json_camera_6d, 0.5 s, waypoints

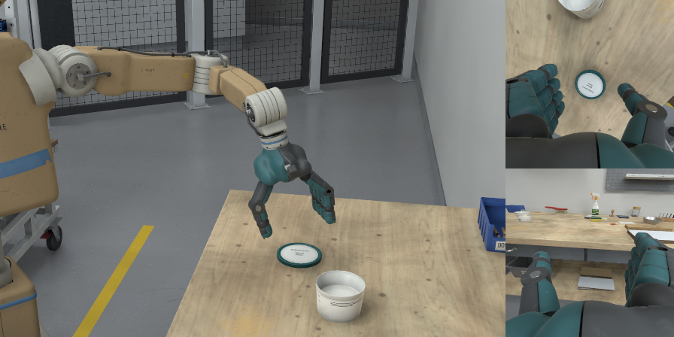R -475 413 1044, 99 11 -4, -8 37 -93, 156, tips 0 -96 181, 43 93 184, 14 93 184, -14 93 184, -43 93 184. L 94 110 1641, 24 91 33, -94 31 -15, 114, tips 0 70 181, 43 -69 184, 14 -69 184, -14 -69 184, -43 -69 184. Camera 868, 1 -92 -39
{"right": {"position": [-0.475, 0.413, 1.044], "rotation": [0.087, -0.922, -0.377, -0.082, 0.371, -0.925], "gripper": 0.156, "thumb": [0.000, -0.096, 0.181], "index": [0.043, 0.093, 0.184], "middle": [0.014, 0.093, 0.184], "ring": [-0.014, 0.093, 0.184], "little": [-0.043, 0.093, 0.184]}, "left": {"position": [0.094, 0.110, 1.641], "rotation": [0.244, 0.274, -0.930, -0.939, 0.308, -0.155], "gripper": 0.114, "thumb": [0.000, 0.070, 0.181], "index": [0.043, -0.069, 0.184], "middle": [0.014, -0.069, 0.184], "ring": [-0.014, -0.069, 0.184], "little": [-0.043, -0.069, 0.184]}}

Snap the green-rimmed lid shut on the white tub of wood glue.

{"right": {"position": [-0.475, 0.413, 1.044], "rotation": [0.086, -0.922, -0.377, -0.082, 0.371, -0.925], "gripper": 0.156, "thumb": [0.000, -0.096, 0.181], "index": [0.043, 0.093, 0.184], "middle": [0.014, 0.093, 0.184], "ring": [-0.014, 0.093, 0.184], "little": [-0.043, 0.093, 0.184]}, "left": {"position": [0.107, 0.152, 1.713], "rotation": [0.176, 0.369, -0.913, -0.983, 0.113, -0.144], "gripper": 0.118, "thumb": [0.000, 0.074, 0.180], "index": [0.043, -0.071, 0.184], "middle": [0.014, -0.071, 0.184], "ring": [-0.014, -0.071, 0.184], "little": [-0.043, -0.071, 0.184]}}
